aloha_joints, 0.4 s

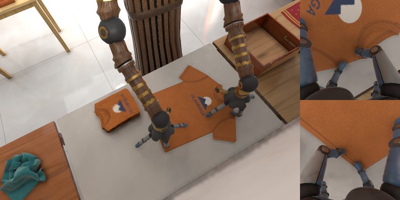R joints 28 34 -66 41 36 -61 13, 681 -272 778, 1 0 -100, 100 2 1, 49, tips 0 -34 178, 146 0 158, 0 34 178, -146 0 158. L joints -5 25 -5 42 2 -68 10, 670 161 779, -1 0 -100, -100 -2 1, 48, tips 0 34 179, 146 0 158, 0 -34 179, -146 0 158. Torso joints 670. Base. Camera 944 -361 1855, -42 9 -90, 35 93 -7
[-0.093, 0.442, -0.087, 0.735, 0.039, -1.179, 0.174, 0.25, 0.000, 0.034, 0.179, 0.146, 0.000, 0.158, 0.000, -0.034, 0.179, -0.146, 0.000, 0.158, 0.493, 0.599, -1.143, 0.712, 0.620, -1.069, 0.225, 0.25, 0.000, -0.034, 0.178, 0.146, 0.000, 0.158, 0.000, 0.034, 0.178, -0.146, 0.000, 0.158, 0.670, 0.000, 0.000, 0.000]

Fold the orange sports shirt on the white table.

[-0.093, 0.441, -0.087, 0.730, 0.038, -1.168, 0.174, 0.17, 0.000, 0.026, 0.179, 0.146, 0.000, 0.157, 0.000, -0.027, 0.179, -0.146, 0.000, 0.157, 0.488, 0.600, -1.142, 0.702, 0.624, -1.064, 0.223, 0.19, 0.000, -0.027, 0.179, 0.146, 0.000, 0.158, 0.000, 0.027, 0.179, -0.146, 0.000, 0.158, 0.669, 0.000, 0.000, 0.000]
